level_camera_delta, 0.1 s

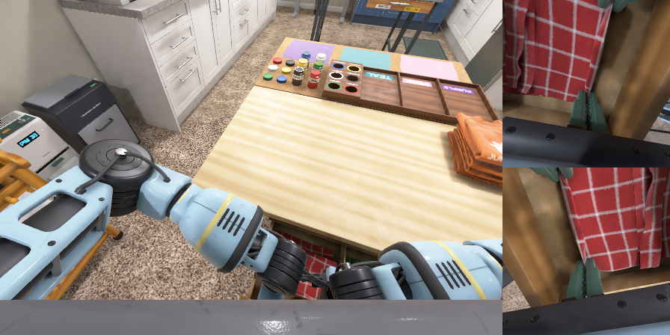R 168 582 34, 0 100 0, 35 0 94, 4. L 52 585 75, 0 100 0, -35 0 -94, 4. Base. Head 0 53. Camera 1272, 0 80 61, 100 0 0

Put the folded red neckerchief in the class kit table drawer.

R501503500500500500497 L499501500500500500501 B500500500
